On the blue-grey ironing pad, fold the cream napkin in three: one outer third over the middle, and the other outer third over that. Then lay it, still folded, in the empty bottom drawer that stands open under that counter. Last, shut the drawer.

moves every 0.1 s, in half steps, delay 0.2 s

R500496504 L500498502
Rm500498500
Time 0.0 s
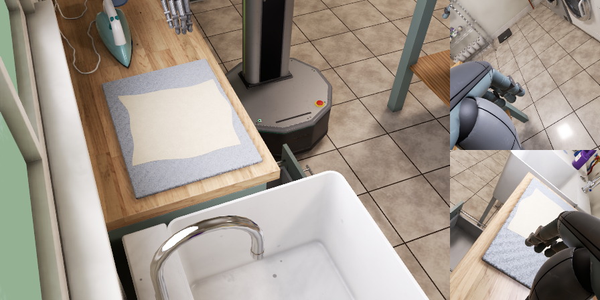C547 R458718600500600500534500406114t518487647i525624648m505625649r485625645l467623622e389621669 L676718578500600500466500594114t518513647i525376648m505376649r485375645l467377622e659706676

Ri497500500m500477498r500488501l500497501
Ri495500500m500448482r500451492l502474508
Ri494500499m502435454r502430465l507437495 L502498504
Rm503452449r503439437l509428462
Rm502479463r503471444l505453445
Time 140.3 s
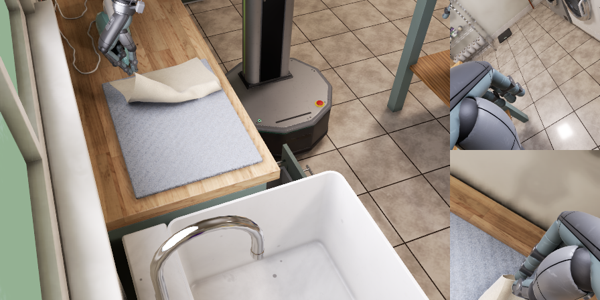C547 R425716531530595491412524459000t518546649i520561649m507554574r488551567l474550561e414667632 L676718578500600500466500594114t518513647i525376648m505376649r485375645l467377622e659706677

hold
R505486508498500502500
R509478513498500504500
R513468519496500504500
R518462523496500506500
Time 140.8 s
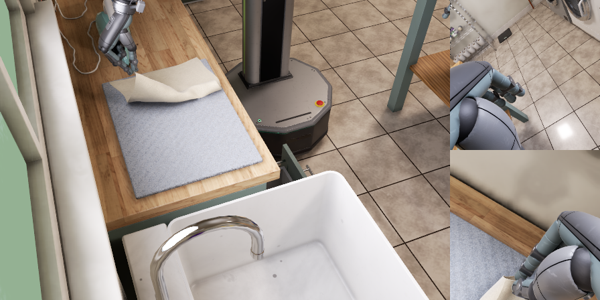C547 R425716531530595491412524459000t518546649i520561649m507554574r488551567l474550561e414666632 L676718578500600500466500594114t518513647i525376648m505376649r485375645l467377622e659706677

R518460523
R518458523498500506500
R518458523498500506500
R518462521498500506500
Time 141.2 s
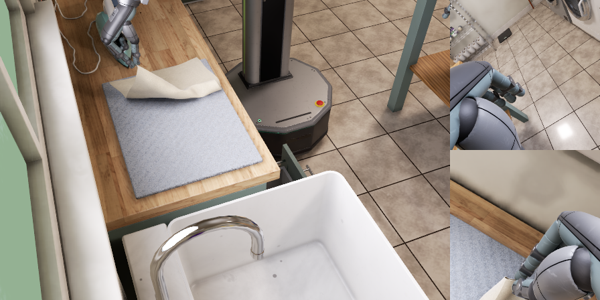C547 R427711534527596489411521458000t518546649i520561649m507554574r488551567l474550561e411664634 L676718578500600500466500594114t518513647i525376648m505376649r485375645l467377622e659706677

R513472517
hold
hold
hold
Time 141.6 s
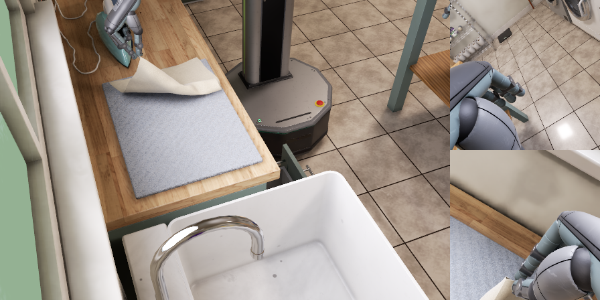C547 R430706536524596488411518458000t518546649i520561649m507554574r488551567l474550561e410661635 L676718578500600500466500594114t518513647i525376648m505376649r485375645l467377622e659706677

hold
R506484506498500502500
R513474509
R519460513496500506500
R521454514496500506500
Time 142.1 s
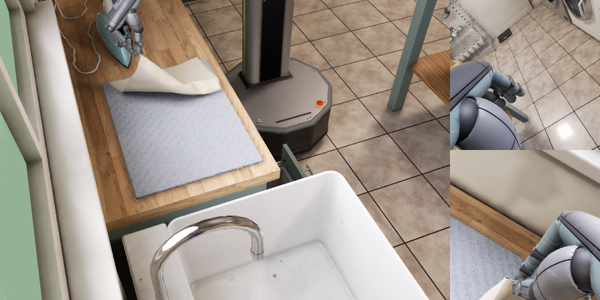C547 R430705537524596489411517459000t518546649i520561649m507554574r488551567l474550561e409661635 L676718578500600500466500594114t518513647i525376648m505376649r485375645l467377622e659706677

R523450516497500508500
R523448516497500508500
R523450516497500508500
R521454514496500506500
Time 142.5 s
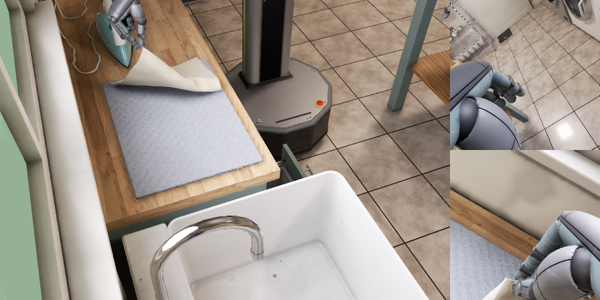C547 R433699538521597487410514458000t518546649i520561649m507554574r488551567l474550561e409658634 L676718578500600500466500594114t518513647i525376648m505376649r485375645l467377622e659706677

R515468513
hold
R504490506
hold
